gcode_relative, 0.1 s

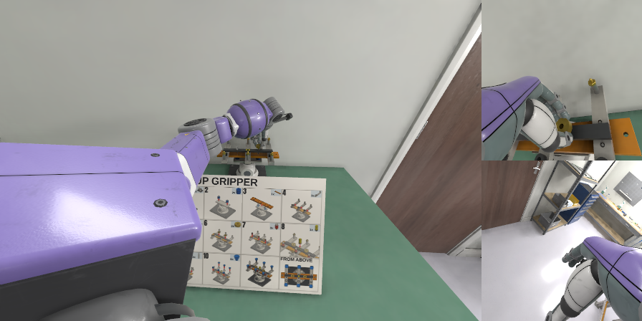R 380 -438 476, 0 0 -100, 98 -18 0, 96, tips 15 -12 123, 21 106 124, 4 106 125, -13 107 122. L 519 654 180, 5 3 -100, -7 -100 -4, 19, tips 15 -29 124, 24 -61 125, 5 -64 125, -10 -43 55. Base. Head 63 32. Camera 127 80 516, 39 76 -52, 89 -45 0

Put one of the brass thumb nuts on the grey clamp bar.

T2 G91 G1 X0.0 Y0.0 Z-2.1 A0.0 B0.0 C0.0 S3.8
